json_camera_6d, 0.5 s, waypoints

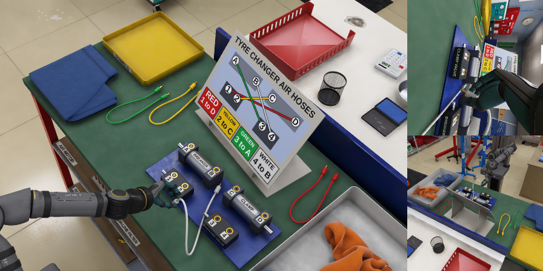R -84 191 1379, 66 52 53, 20 -81 55, 9, tips 12 28 104, 18 50 105, 3 49 105. Base. Camera 1315, 4 -61 -80
{"arm": {"position": [-0.084, 0.191, 1.379], "rotation": [-0.720, 0.255, 0.646, 0.201, -0.814, 0.545], "gripper": 0.009, "thumb": [0.012, 0.028, 0.104], "index": [0.018, 0.050, 0.105], "middle": [0.003, 0.049, 0.105]}, "base": [0.000, 0.000, 0.000]}

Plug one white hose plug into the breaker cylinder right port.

{"arm": {"position": [-0.041, 0.211, 1.356], "rotation": [-0.400, 0.459, 0.793, 0.167, -0.814, 0.556], "gripper": 0.000, "thumb": [0.013, 0.036, 0.102], "index": [0.017, 0.045, 0.103], "middle": [0.003, 0.047, 0.103]}, "base": [0.000, 0.000, 0.001]}
